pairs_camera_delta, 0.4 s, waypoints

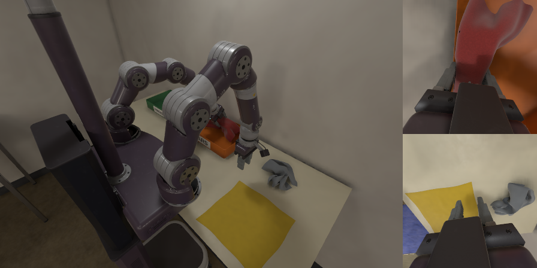R 185 128 826, 3 78 62, 72 -44 53, 36. L 123 -84 1188, 41 42 81, -60 79 -11, 62. Base. Camera 760, -3 -78 -62

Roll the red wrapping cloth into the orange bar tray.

R: position x=+0 y=+0 z=+1 | L: position x=-6 y=+23 z=+11 rotation rx=+1.0 ry=+0.6 rz=-0.9 grip=-7 | base forward=+0 left=+0 turn_left=+0.0
